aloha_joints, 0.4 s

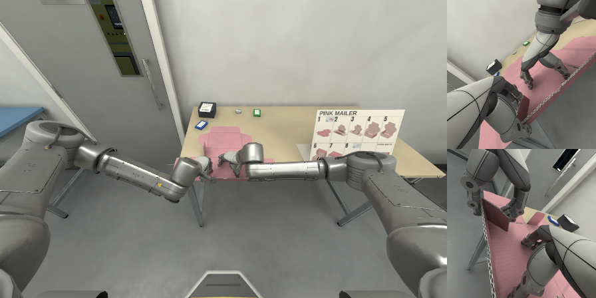R joints 57 42 -83 109 31 -47 52, 598 -25 16, 2 1 -100, 72 70 2, 104, tips 9 -8 133, 24 111 135, 6 114 135, -11 113 131. L joints 71 48 -106 126 12 -70 109, 546 80 53, 9 -2 -100, -98 19 -9, 40, tips 14 -21 134, 25 -82 135, 7 -73 135, -11 -74 132. Torso joints 815. Base. Head 0 45. Camera 134 0 637, 71 0 -71, 0 -100 0
[1.234, 0.844, -1.854, 2.202, 0.207, -1.228, 1.909, 0.39, 0.014, -0.021, 0.134, 0.025, -0.082, 0.135, 0.007, -0.073, 0.135, -0.011, -0.074, 0.132, 0.991, 0.734, -1.451, 1.894, 0.540, -0.823, 0.910, 1.00, 0.009, -0.008, 0.133, 0.024, 0.111, 0.135, 0.006, 0.114, 0.135, -0.011, 0.113, 0.131, 0.815, 0.000, 0.000, 0.000, 0.000, 0.784]

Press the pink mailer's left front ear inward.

[1.237, 0.837, -1.849, 2.189, 0.217, -1.221, 1.905, 0.35, 0.014, -0.022, 0.134, 0.025, -0.082, 0.135, 0.007, -0.064, 0.135, -0.011, -0.064, 0.132, 0.999, 0.726, -1.463, 1.876, 0.571, -0.823, 0.898, 0.99, 0.010, -0.006, 0.133, 0.025, 0.113, 0.135, 0.006, 0.115, 0.136, -0.011, 0.114, 0.131, 0.815, 0.000, 0.000, 0.000, 0.000, 0.784]
